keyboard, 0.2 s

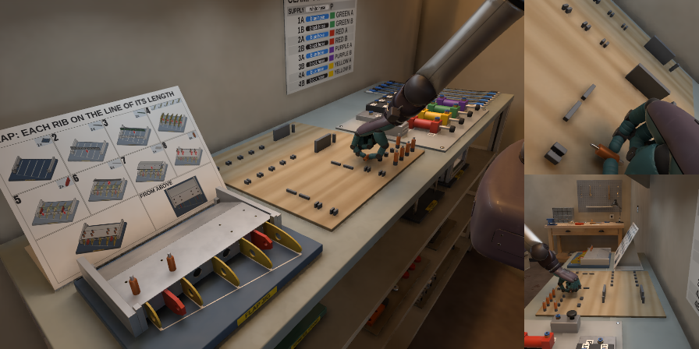R 272 427 891, 0 100 0, -79 0 61, 1, tips 17 35 106, 19 56 108, 6 45 64, -10 42 57, -22 41 52. Base. Camera 444, -3 46 89, 100 7 0

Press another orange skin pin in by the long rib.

> r8 s1 x1
